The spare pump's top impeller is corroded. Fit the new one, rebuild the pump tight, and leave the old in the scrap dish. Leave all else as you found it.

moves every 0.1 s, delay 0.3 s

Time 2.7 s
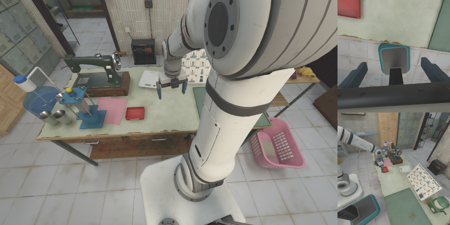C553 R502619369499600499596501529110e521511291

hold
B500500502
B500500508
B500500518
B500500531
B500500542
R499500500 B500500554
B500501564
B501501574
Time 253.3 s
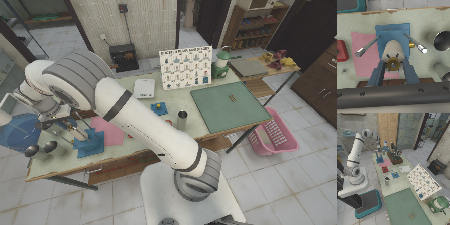C553 R376643334501600500407501462036e455544306

R500500500500487500500
hold
hold
R500500500500501501464
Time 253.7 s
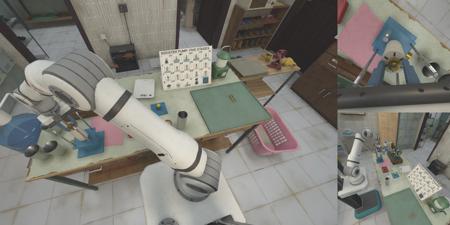C553 R377643334501600501445501417036e454544306

hold
R500499500500500500500
hold
hold
hold
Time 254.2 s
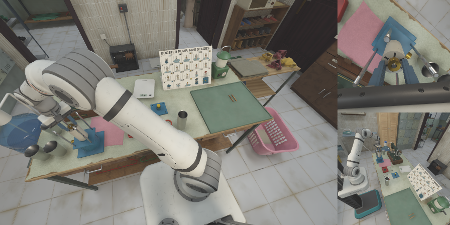C553 R377643334500600501445501417029e455543306

R500499500500504500500
R500500500500522500500
R501500500500541500500
R500500500500551500500
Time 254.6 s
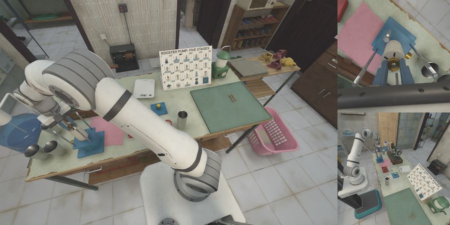C553 R377643334500600501445501416022e455544306

R500500500500552500500
R500500500500553500500
R500500500500553500500
R500499500500553500500
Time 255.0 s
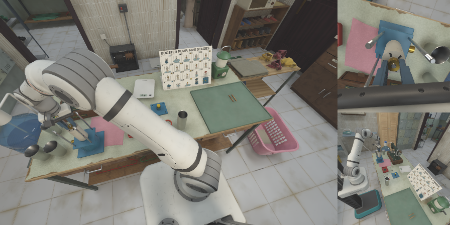C553 R376643334500600501412501453022e455543306

R500499500500553500500
R500499500500553500500
R499499499500553500500
R499499500500553500500
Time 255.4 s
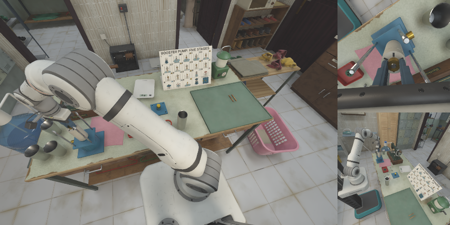C553 R375643335501600500407501537022e455543306

R499499500500553500500
R499499500500553500500
R499499500500553500500
R499499500500553500500
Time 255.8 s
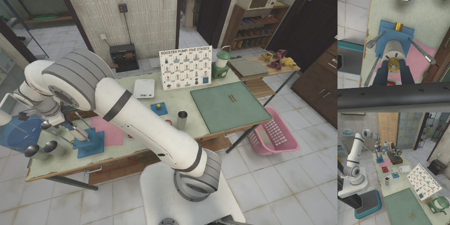C553 R375643336501600500451501587022e454543306

R500499501500554501500
R500499501500554501500
R499499501500550500500
R499499501500533500500
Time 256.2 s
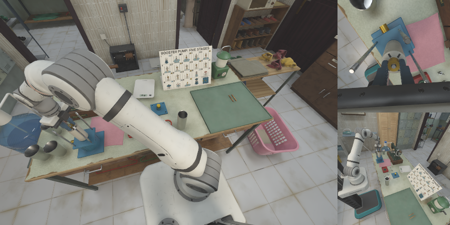C553 R376643337501600499525501597022e454544306

hold
hold
hold
R500499501500501500514
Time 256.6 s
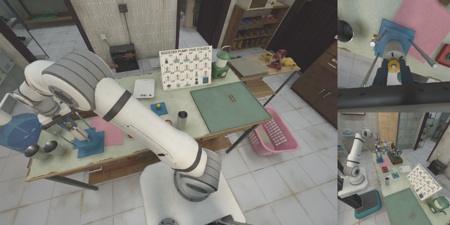C553 R377643337500600499578501563023e454544306

hold
hold
hold
hold
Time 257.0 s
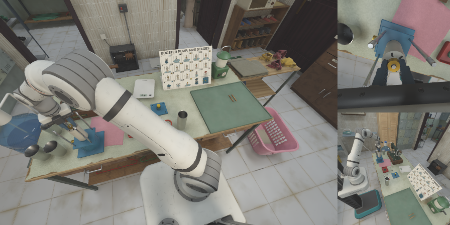C553 R377643337500600499579501561028e454544306

hold
R500491500
R500481500
R501472500
R501469500500500501538
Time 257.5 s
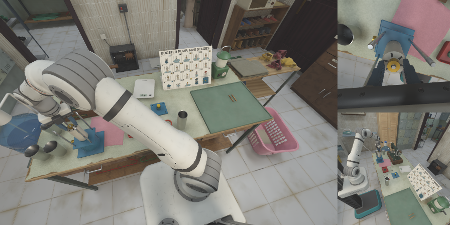C553 R377643338500600499580501560037e454544306

R501470500500498500500
R503474500500495500500
R509482502500492500500
R518488505500491500500
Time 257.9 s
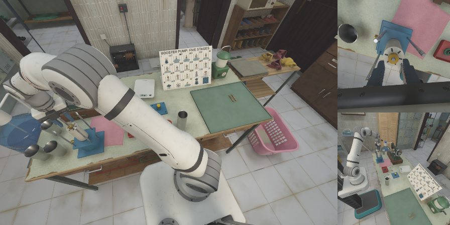C553 R377633338499600499580501560037e458540305

R530493508500490500500
R540496510500489500500
R549501511500489500500
R554505512500490499500
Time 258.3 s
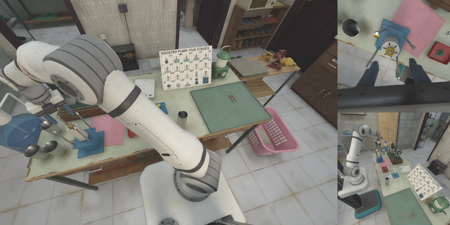C553 R380624339499600499573501568066e462536304

R555508512500490499500
R553509511500490499500
R553511512500490500500
R552512513500490500500
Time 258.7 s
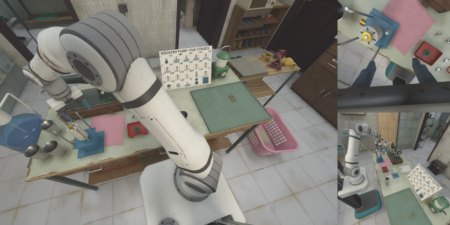C553 R399625343499600499562501579075e475527304

R552513513500490499500
R552513512500490499500
R553512512500490499500
R554512512501490500500
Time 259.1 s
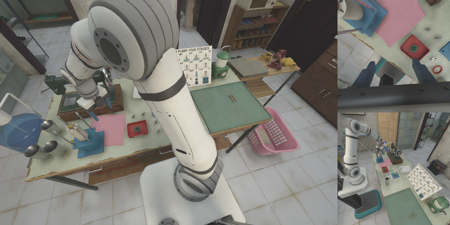C553 R422629349499600499549502587075e488521304

R553513511501490500500
R552513510500489499500
R552513511500489499500
R552514513500490499500
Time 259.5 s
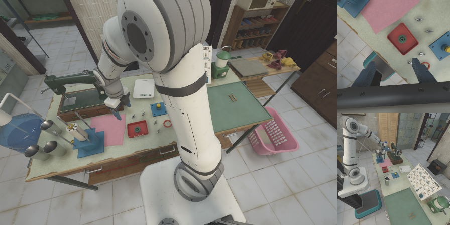C553 R444635354499600499536501593075e498517304

R553513513500490499500
R553513513501490499500
R553513512501490500500
R553514512500490500500
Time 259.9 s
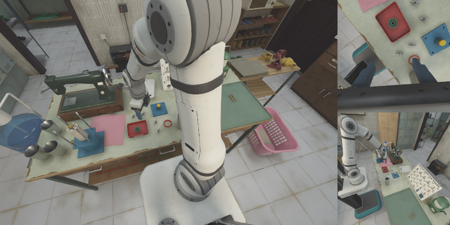C553 R466641358500600499521502598075e505516305

R553515512500490499500
R554516512501490499500
R551516511501490499500
R546516510500490499500
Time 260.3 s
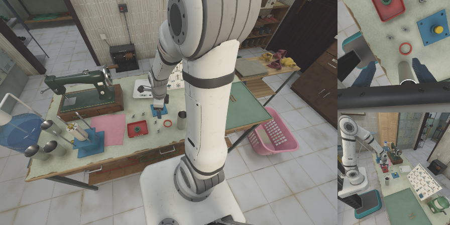C553 R488646363499600499506501600075e512516308

R537515510500489499500
R529514509500489499500
R518513507501490499500
R509513503501491499500
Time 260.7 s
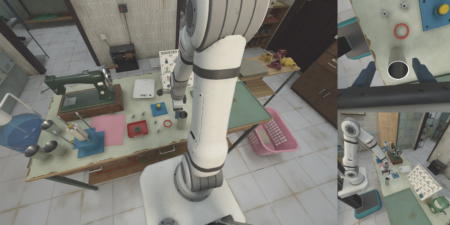C553 R509653368500600499491501600075e518518315

R503508501500494499500
hold
hold
hold
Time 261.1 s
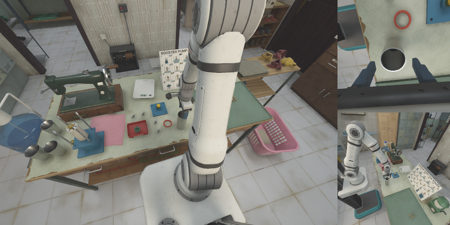C553 R517659370500600499476501597075e521520322

R500508499
R500516499
R500520499
R500519499
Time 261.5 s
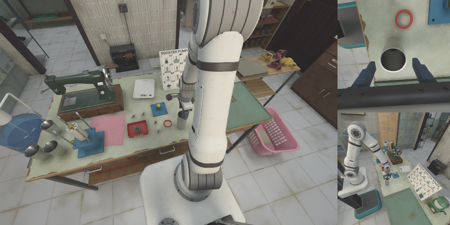C553 R517660370501600499474501597075e521521323

R500516499
R499513500
R499510501
R500507500
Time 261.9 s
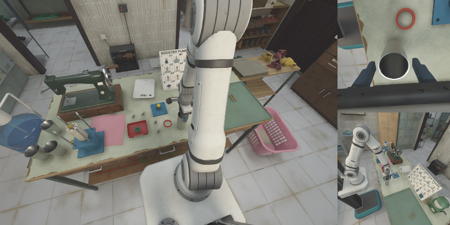C553 R517667370501600499474501597075e521524330

R501505500
R500505500
R500503500
hold
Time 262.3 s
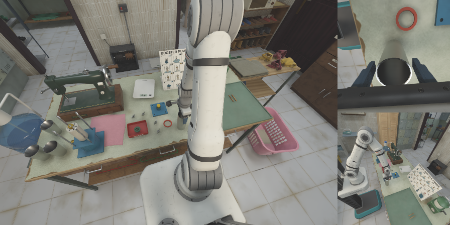C553 R517672370501600499474501597075e521527334

R500499500500500500460
R500500500500500500460
R500500500500500500460
hold
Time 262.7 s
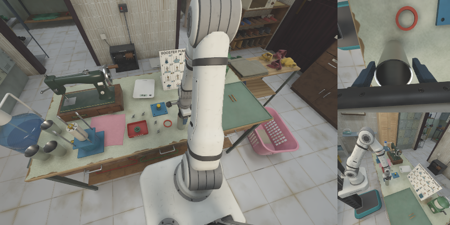C553 R517673370501600499474501597075e521528335

R500499500500500500460
R500499500500500500490
R500498500500500500490
R500492500500500500490
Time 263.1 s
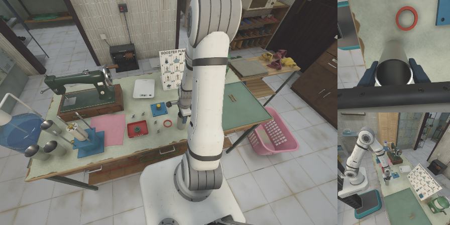C553 R517673370501600499474501597060e521528335

R501485500
R501480499
R500479499
R500486500
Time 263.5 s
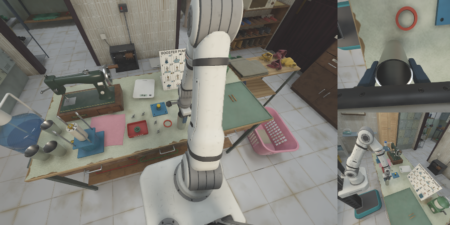C553 R517671370501600499474501597060e521527334

R500494500
hold
hold
R492494498
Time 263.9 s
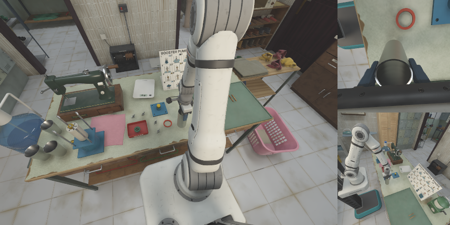C553 R517665370501600499474501597060e521523328

R483489496
R473483494
R466479492
R459474490
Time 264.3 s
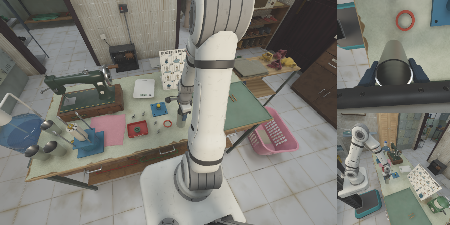C553 R515664369501600499474501597060e520523327

R453471488
R451469488
R451470488
R451471487500500501500
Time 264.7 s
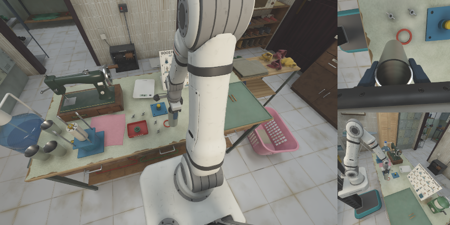C553 R500655365502600499474501597060e515519317

R451471488
R451470489
R451469491
R451468491
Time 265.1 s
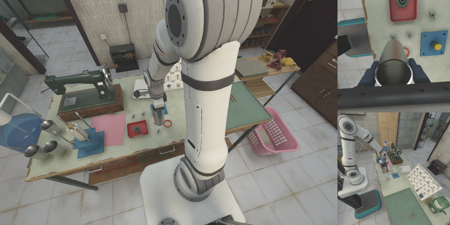C553 R480643360501600499474501597060e511515306

R451469490
R451470488
R451471488
R450471489
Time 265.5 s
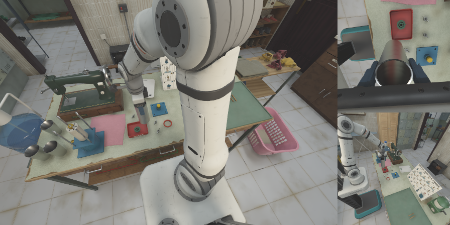C553 R459630356501600499474501597060e508514299

R450471489
R450471489
R449471490
R448473490
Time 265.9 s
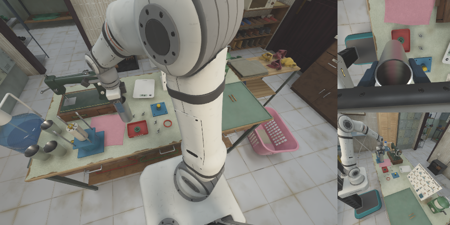C553 R439618351501600499474501597060e503515298

R448474489
R448475488
R448477488
R448481488
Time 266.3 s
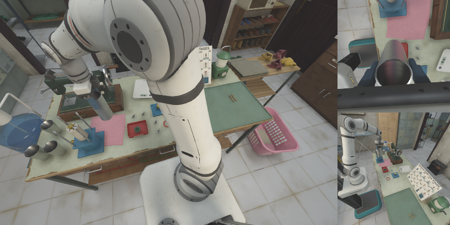C553 R417607346501600499474501597060e494517299

R448485488
R451491489
R455498490
R464504492
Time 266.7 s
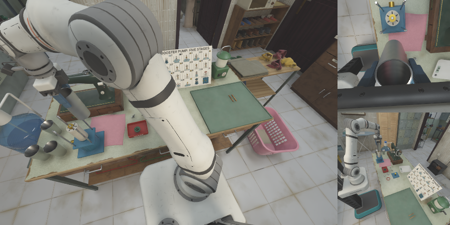C553 R392597340501600499474501597060e477525301

R473507494
R486513497
R495519499
R501522499
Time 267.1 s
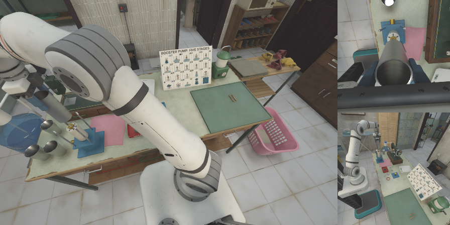C553 R378598337501600499474501597060e467532302

R502521499
R501518499
R501515499
R500511499
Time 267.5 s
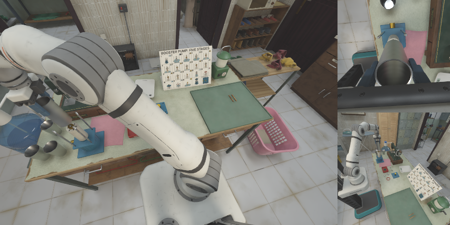C553 R375607336501600499474501597060e463535303

R500509499
R500506499
R500505500
R501504500
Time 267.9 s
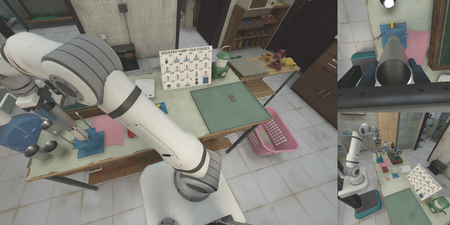C553 R375613336501600499474501597060e462536303

R501503500
R501501499
hold
hold
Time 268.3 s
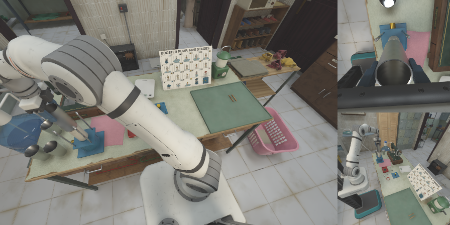C553 R375616336501600499474501597060e461536303

hold
R500500501
R501502501
R501504501
R500505501
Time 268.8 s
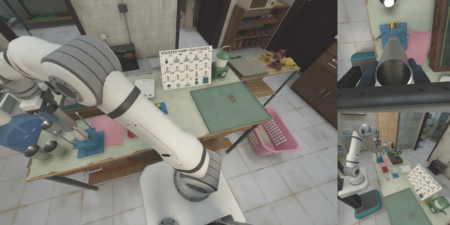C553 R375617336501600499474501597060e461536303

R500505500
R500504500
hold
hold
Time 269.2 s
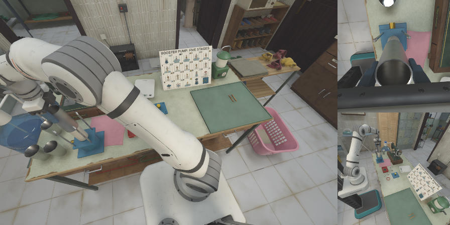C553 R375619337501600499474501597060e461537304

hold
R501503499
R501508499
R500513500
R500517500
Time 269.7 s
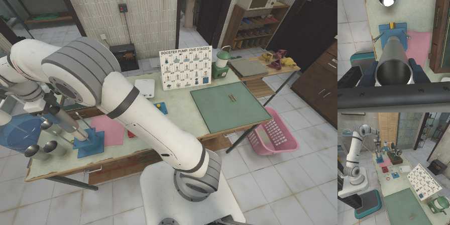C553 R375620337501600499474501597060e460537304

R500521500
R501523500
R500525500
R500525500
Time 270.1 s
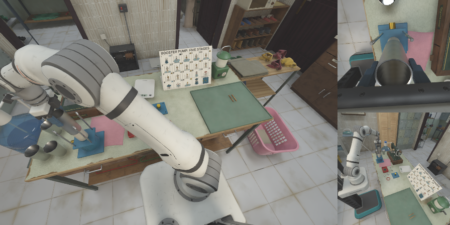C553 R375627336501600499474501597060e459538304

R500523500
R500521500
R500518500
R500514500
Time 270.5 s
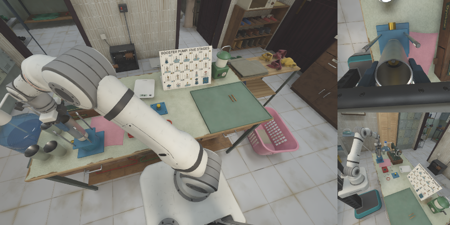C553 R375638336501600499474501597060e456541305

R500510500
R501507501
R501505501
R500504501
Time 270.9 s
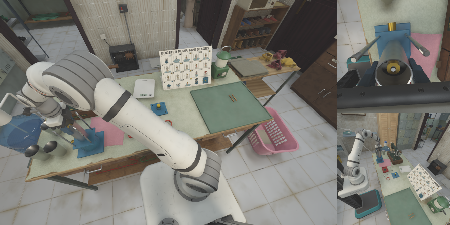C553 R375646336501600499474501597060e454544306

hold
hold
R501502501500500500515
hold
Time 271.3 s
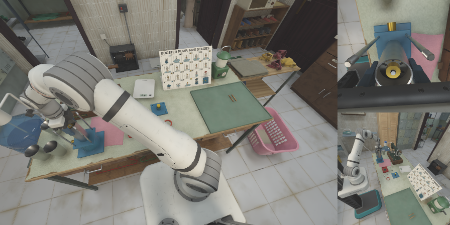C553 R375648337501600499474501597060e453545307

hold
hold
hold
R500499499
hold
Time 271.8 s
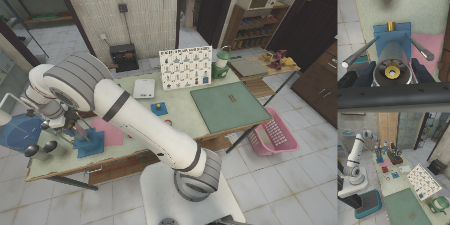C553 R375649337501600499474501597075e453546307

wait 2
R500491500
R500482500
R500472500
R500468500
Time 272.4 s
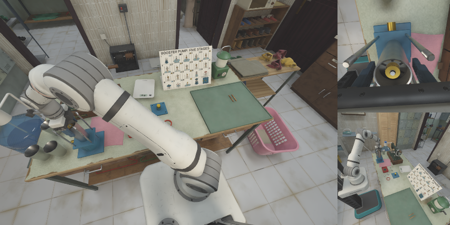C553 R375648337501600499474501597075e453545307

R500466500
R500466500
R502470500
R505477501
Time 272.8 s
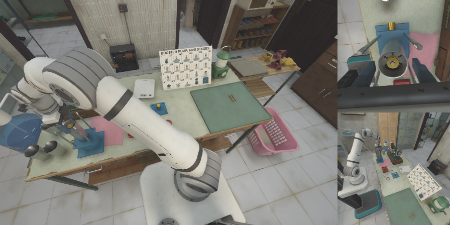C553 R375638337501600499474501597075e456542306

R514486504
R524492507
R534497510
R540501512
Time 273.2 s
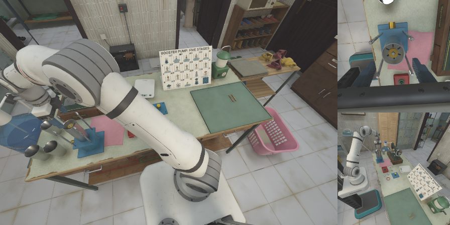C553 R376626337501600499474501597075e460538304

R546509513
R550516514
R550521515
R549524516
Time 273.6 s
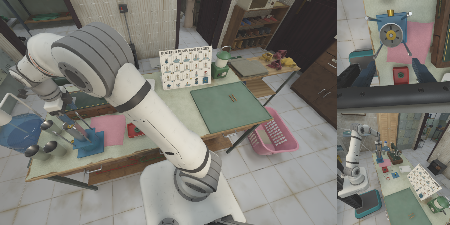C553 R389624341500600499474501597075e469531305

R548525517
R547526517
R547527516
R547528515
